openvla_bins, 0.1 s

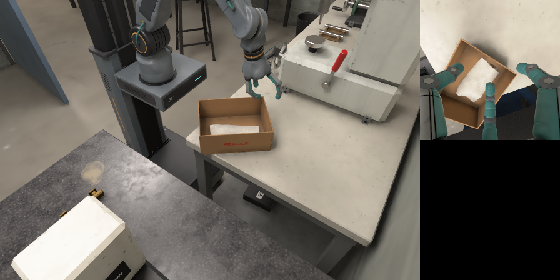R 171 -158 926, 24 65 72, 10 72 -69, 69, tips 0 -60 146, 53 31 147, -5 3 146. Camera 771, -3 -68 -73

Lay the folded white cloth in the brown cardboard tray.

126 131 131 128 126 132 124 128 128 128 128 128 128 128 128 128
